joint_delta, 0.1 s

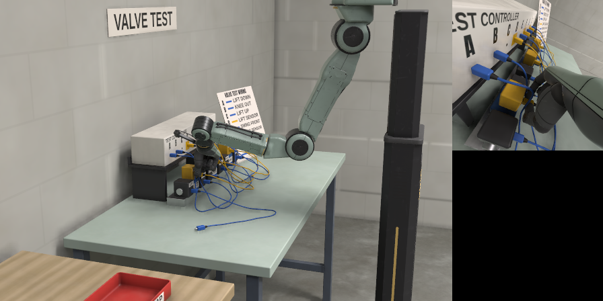R joints -17 18 88 -41 -104 105, 622 14 95, 25 -2 -97, -8 -100 0, 0, tips 17 42 128, 25 69 133, 8 55 76, -14 52 67. Torso joints 733. Base. Camera -183 2071 748, 31 -92 -24, -95 -32 -1

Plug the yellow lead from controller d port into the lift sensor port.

R498509487502506501499t508519490i503479486m500499500r500501499 B500500500
